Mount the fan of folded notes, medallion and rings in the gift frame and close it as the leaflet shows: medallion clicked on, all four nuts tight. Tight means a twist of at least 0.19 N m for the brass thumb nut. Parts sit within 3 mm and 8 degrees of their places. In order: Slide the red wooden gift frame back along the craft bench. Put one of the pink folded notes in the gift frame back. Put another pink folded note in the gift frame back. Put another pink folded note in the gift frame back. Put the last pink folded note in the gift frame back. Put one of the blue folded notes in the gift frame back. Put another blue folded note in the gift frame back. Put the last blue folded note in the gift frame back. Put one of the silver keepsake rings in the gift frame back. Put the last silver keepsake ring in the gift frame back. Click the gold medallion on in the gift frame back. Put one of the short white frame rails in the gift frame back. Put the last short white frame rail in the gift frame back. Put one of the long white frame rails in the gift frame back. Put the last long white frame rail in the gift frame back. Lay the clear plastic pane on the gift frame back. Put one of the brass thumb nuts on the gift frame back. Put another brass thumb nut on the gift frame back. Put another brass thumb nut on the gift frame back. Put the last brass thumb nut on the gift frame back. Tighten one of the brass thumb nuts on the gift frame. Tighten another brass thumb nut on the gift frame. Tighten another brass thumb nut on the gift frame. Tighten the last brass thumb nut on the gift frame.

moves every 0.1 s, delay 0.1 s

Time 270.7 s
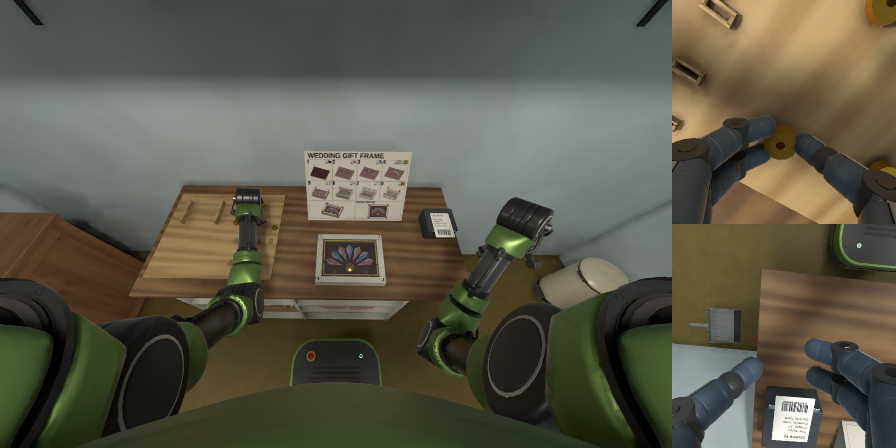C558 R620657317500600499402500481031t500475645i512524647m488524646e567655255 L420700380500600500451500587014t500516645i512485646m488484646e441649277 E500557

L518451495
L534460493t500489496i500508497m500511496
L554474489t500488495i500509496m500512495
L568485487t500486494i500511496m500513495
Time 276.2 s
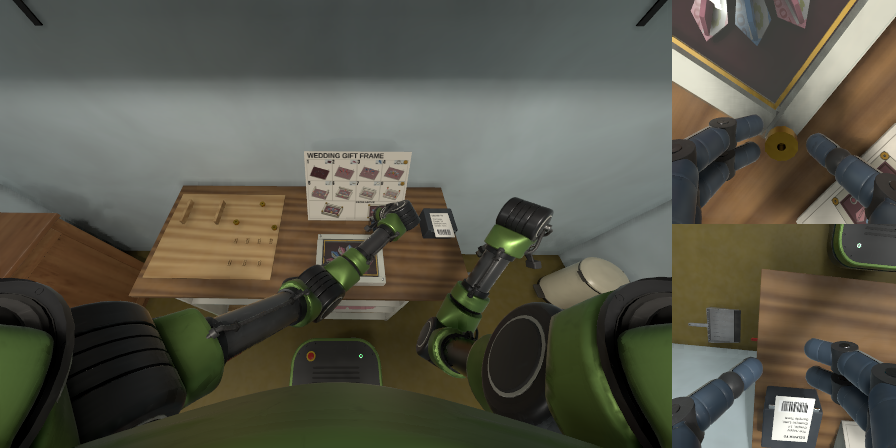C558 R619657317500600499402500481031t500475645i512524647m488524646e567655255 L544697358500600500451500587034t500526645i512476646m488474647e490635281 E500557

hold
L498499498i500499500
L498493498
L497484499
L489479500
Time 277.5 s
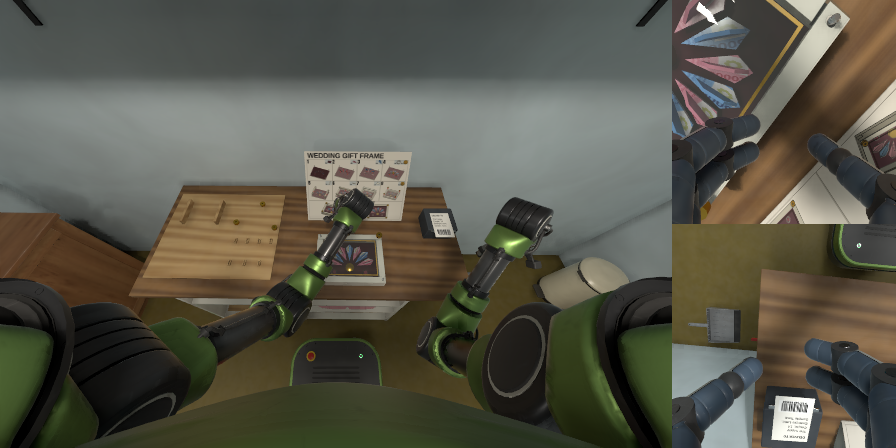C558 R619657317500600499402500481031t500475645i512524647m488524646e567655255 L502690364501600500451500587035t500527645i512474646m488474647e467648273 E500557

L414501510
L414500510
L414500510
L414500511
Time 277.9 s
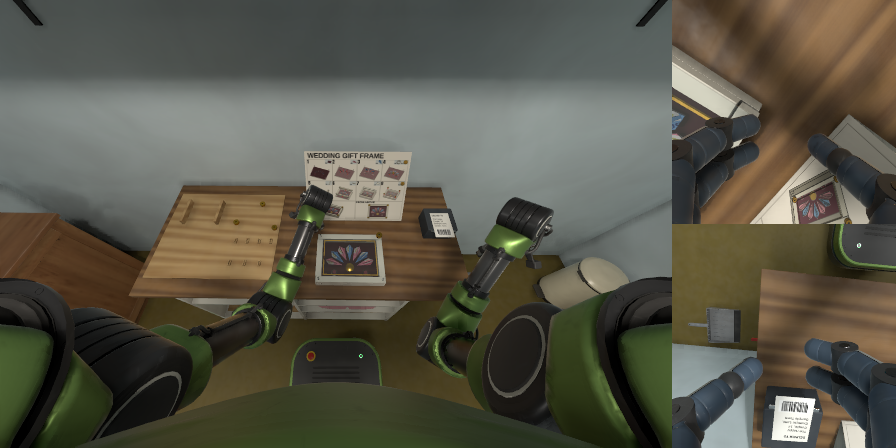C558 R620657317500600499402500481031t500475645i512524647m488524646e567655255 L472690368501600500451500587035t500527645i512474646m488474647e456651270 E500557

L414501511
L417503510
L423508509
L439516507
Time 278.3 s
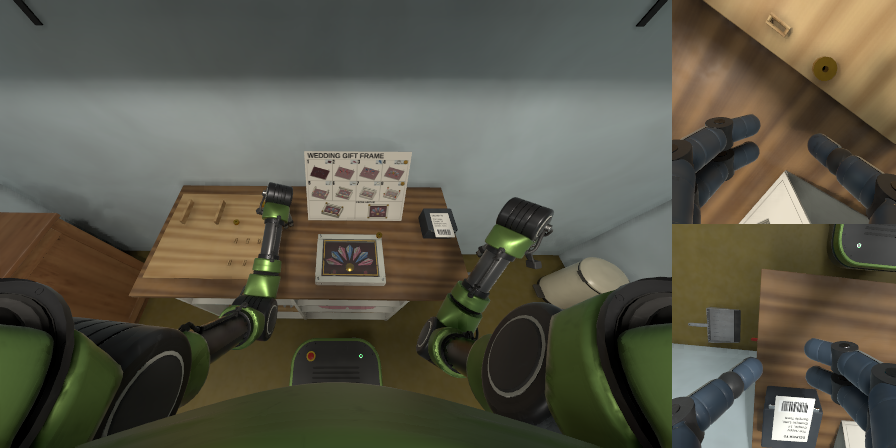C558 R620657317500600499402500481031t500475645i512524647m488524646e567655255 L443691372501600500451501587035t500527645i512474646m488474647e448652270 E500557

L461523504
L481523501
L493515499
hold
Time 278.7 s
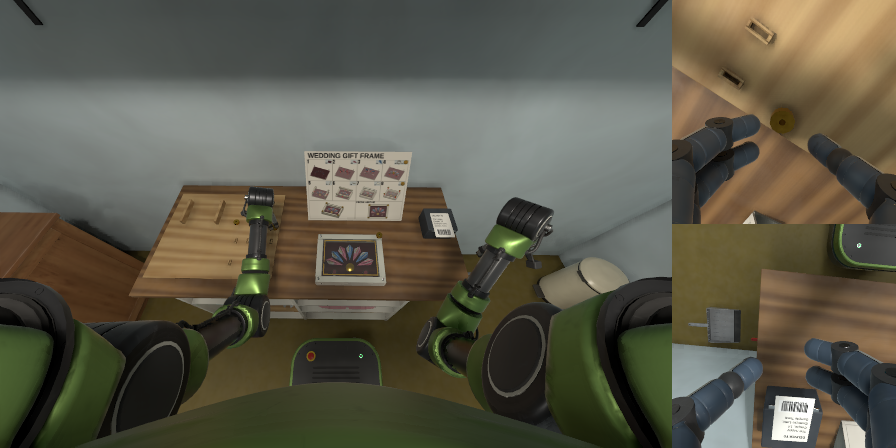C558 R620657317500600499402500481031t500475645i512524647m488524646e567655255 L434698374500600500451500587035t500527645i512474646m488474647e445652270 E500557

hold
hold
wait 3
L500501500
hold
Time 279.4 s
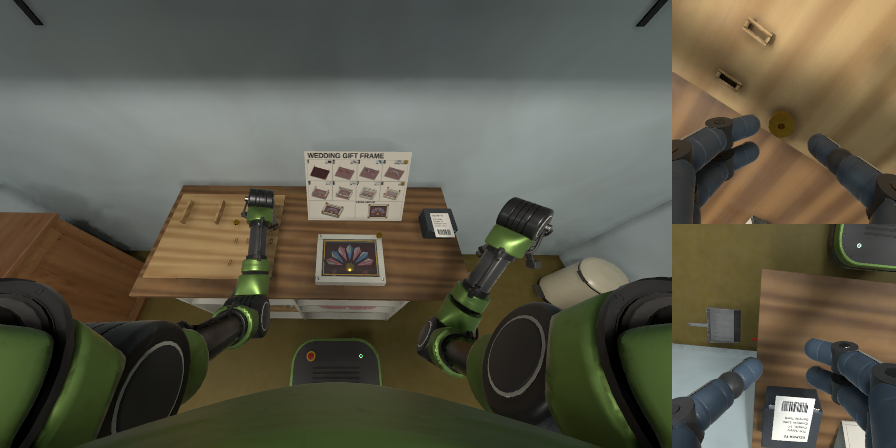C558 R620657317500600499402500481031t500475645i512524647m488524646e567655255 L433698374500600500451500587035t500527645i512474646m488474647e445652270 E500557

hold
hold
L500512498
L500523498
L500528498
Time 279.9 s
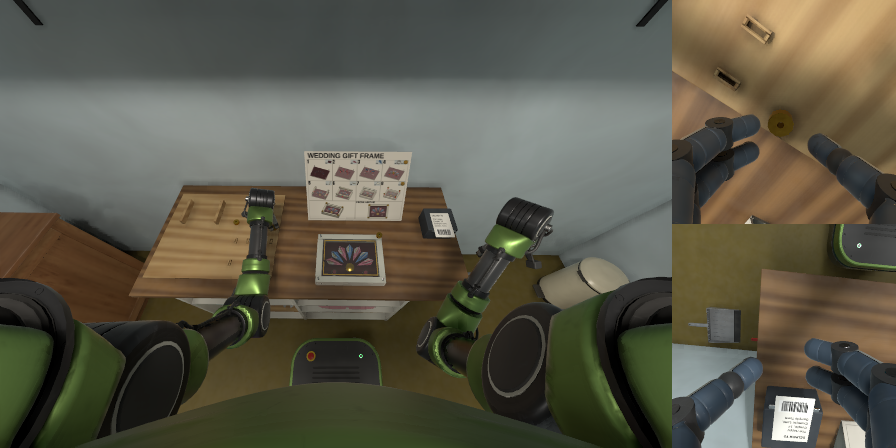C558 R620657317500600499402500481031t500475645i512524647m488524646e567655255 L434700374500600500451500587035t500527645i512474646m488474647e445652270 E500557

L500523498
L500514498
hold
hold
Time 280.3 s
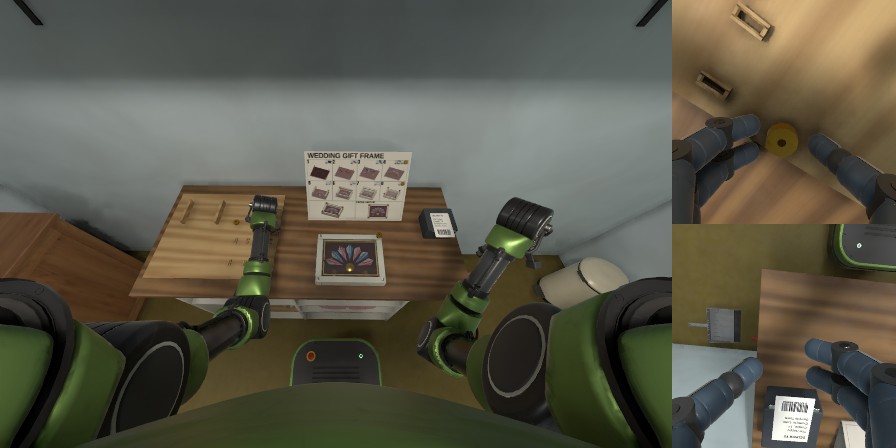C558 R620657317500600499402500481031t500475645i512524647m488524646e567655255 L434708373500600500451500587035t500527645i512474646m488474647e445652270 E500557

L499500499
hold
Lt500496500i500504500m500504500
Lt500489500i500511500m500512500
Lt500489500i500511500m500512500
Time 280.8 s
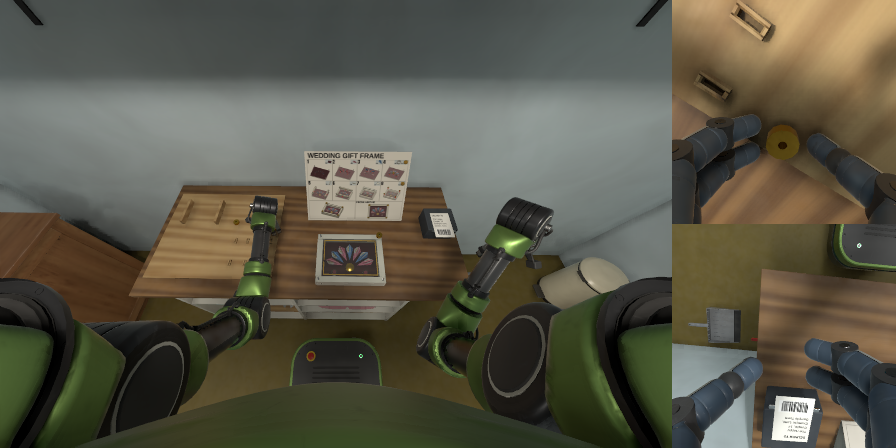C558 R620657317500600499402500481031t500475645i512524647m488524646e567655255 L434708374500600500451500587027t500522645i512478646m488478647e445652270 E500557

Lt500499500i500501500m500502500
Lt500494498i500504499m500504498
Lt500488495i500507497m500509496
Lt500485494i500511496m500512496
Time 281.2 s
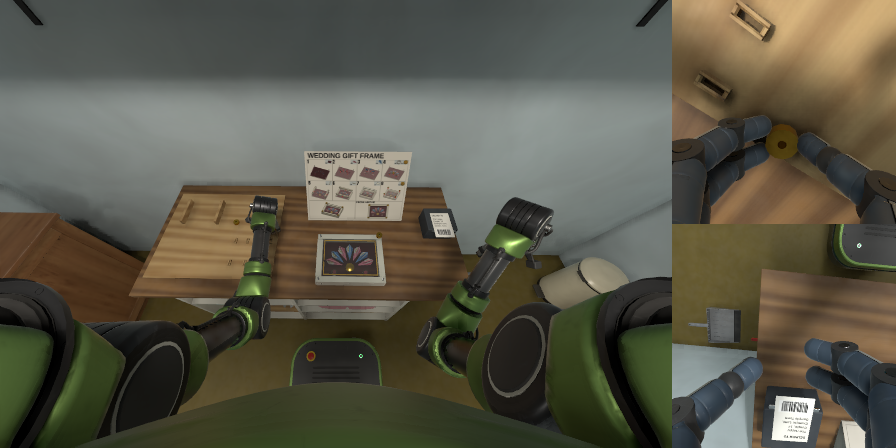C558 R620657317500600499402500481031t500475645i512524647m488524646e567655255 L434708374500600500451500587015t500516644i512484646m488483646e445652270 E500557

Lt500490496i500508497m500510497
L499498499t500493497i500507498m500509497
L499488499t500493498
L499474499
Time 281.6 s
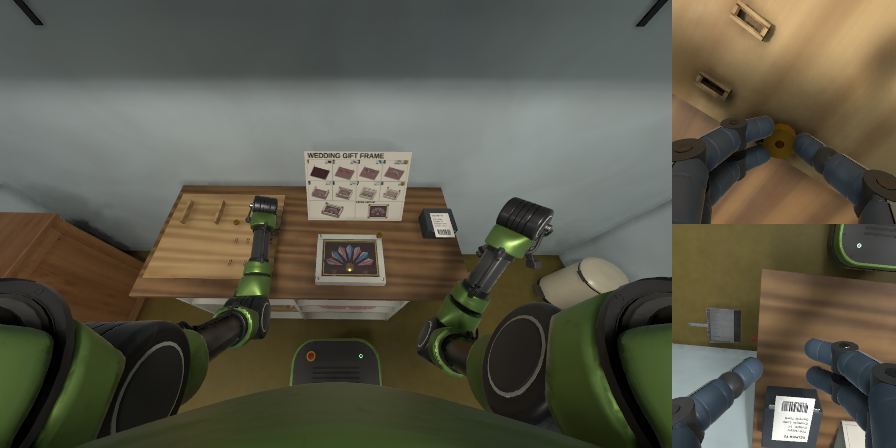C558 R620657317500600499402500481031t500475645i512524647m488524646e567655255 L434707374500600500451500587014t500515644i512484646m488484646e445652270 E500557

L501458498501503500500
L504449496501506500500
L515451490500508500500
L528460483499510499500t500490496i500507498m500509497
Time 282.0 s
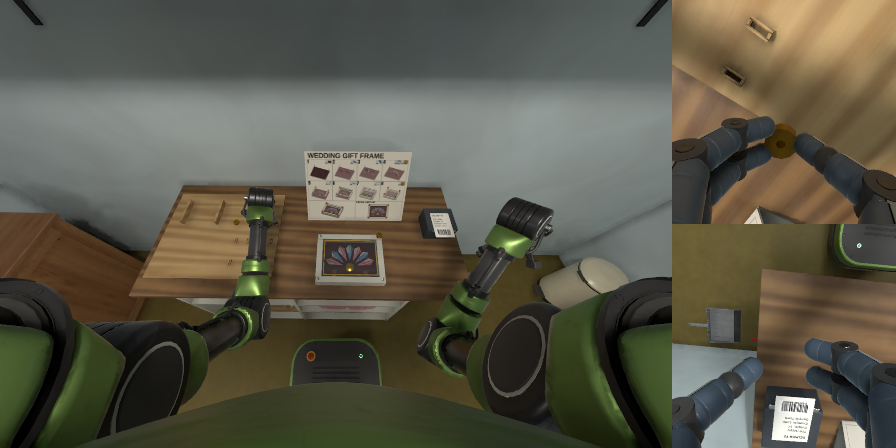C558 R620657317500600499402500481031t500475645i512524647m488524646e567655255 L436691373500600501456499590014t500516644i512485646m488484646e446652269 E500557

L545473474499513499500t500488495i500508497m500510496
L559484466500516500500t500487495i500509497m500511496
L568493461500519500500
L571498459500521500500i500510496m500512496
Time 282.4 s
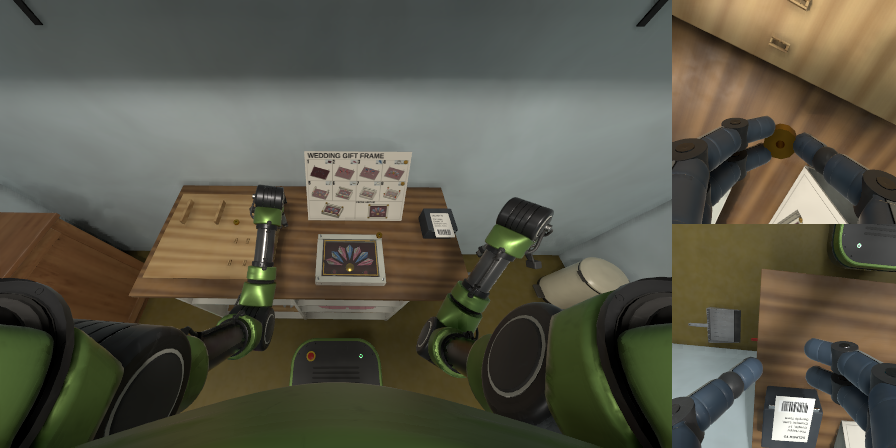C558 R620657317500600499402500481031t500475645i512524647m488524646e567655255 L455683363500600501472499596014t500515644i512485646m488484646e449654261 E500557

L572501459499522499500
L572502459499522499500
L572501459499523499500
L572501459499523499500
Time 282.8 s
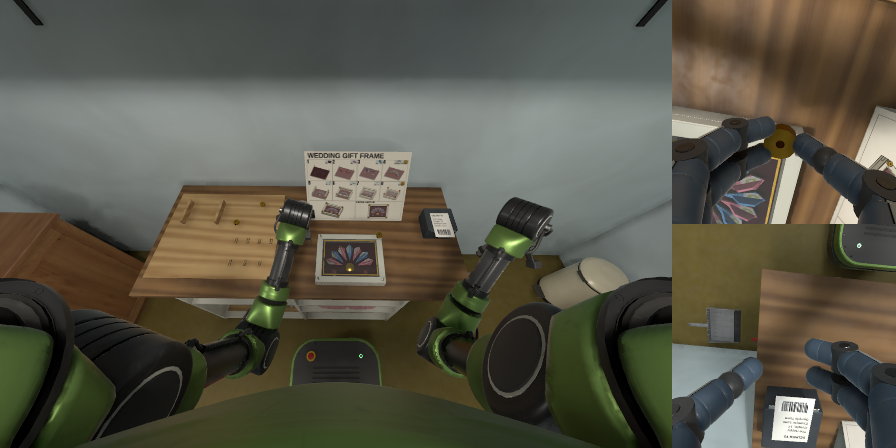C558 R620657317500600499402500481031t500475645i512524647m488524646e567655255 L480683349500600501499499600013t500515644i512485645m488484646e452656253 E500557

L572501459500523499500
L572501459500522499500
L573501459500522499500
L573501459499521499500
